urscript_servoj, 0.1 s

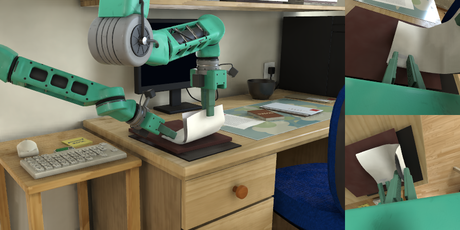R joints 24 -38 13 121 136 121 -17, 217 -342 91, -3 -3 -100, -75 -66 4, 9. L joints -71 -27 41 55 115 28 62, 246 -233 24, 57 -62 -53, -73 -68 0, 22. Torso joints 385. Base. Camera -870 -393 360, 96 14 -23, 14 -99 0
servoj([0.4129, -0.6571, 0.2246, 2.1193, 2.3782, 2.1100, -0.2956]) # right
rq_move(232) # right
servoj([-1.2457, -0.4789, 0.7110, 0.9670, 2.0086, 0.4885, 1.0813]) # left
rq_move(201) # left
set_torso([0.385])
set_base([0.000, 0.000, 0.0000])

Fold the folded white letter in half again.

servoj([0.3970, -0.6882, 0.2173, 2.1454, 2.3882, 2.0936, -0.2778]) # right
rq_move(231) # right
servoj([-1.2441, -0.4742, 0.7073, 0.9550, 2.0173, 0.4863, 1.0776]) # left
set_base([0.000, 0.000, 0.0001])
